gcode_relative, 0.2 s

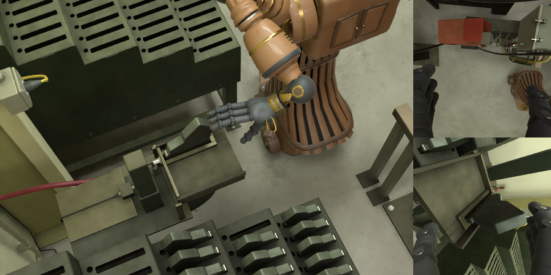R 406 -578 1262, -11 -83 -55, -24 -51 82, 126, tips 0 -76 145, 23 73 147, 0 74 147, -23 74 147. L 359 687 1292, 18 0 -98, 0 -100 0, 126, tips 0 76 145, 23 -74 147, 0 -74 147, -23 -74 147. Camera 1061 -843 2698, -41 12 -90, 38 92 -5

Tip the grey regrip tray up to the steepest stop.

T1 G91 G1 X15.3 Y8.2 Z-36.7 A-3.1 B6.5 C8.7 S126.1
